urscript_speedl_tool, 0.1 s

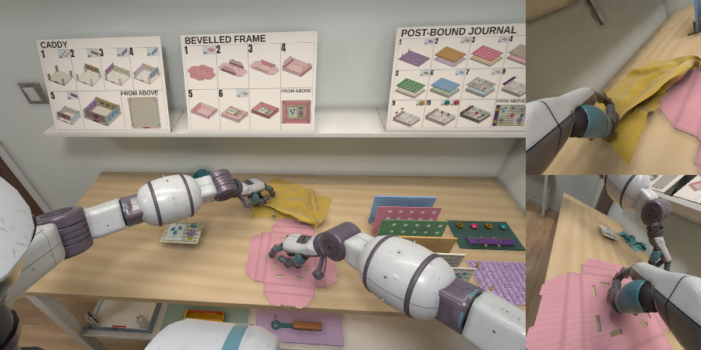R 58 845 538, -5 100 4, -75 -6 66, 0, tips 44 96 117, 40 139 148, 7 50 80. L -65 850 812, 7 99 9, -60 11 -80, 0, tips 45 -96 117, 40 -137 149, 8 -50 80. Base. Camera 1653, -3 65 76, 100 5 0

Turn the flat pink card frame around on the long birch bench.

speedl(in_tool([0.003, -0.004, 0.006, 0.00, 0.00, 0.00]), a=5) # right
rq_move(255) # right
set_thumb([0.000, 0.000, 0.000]) # right
set_index([0.000, 0.000, 0.000]) # right
set_middle([0.000, 0.000, 0.000]) # right
speedl(in_tool([-0.043, 0.006, -0.003, 0.00, 0.00, 0.00]), a=5) # left
rq_move(255) # left
set_thumb([0.000, 0.000, 0.000]) # left
set_index([0.000, 0.000, 0.000]) # left
set_middle([0.000, 0.000, 0.000]) # left
set_base([0.000, 0.000, 0.00])
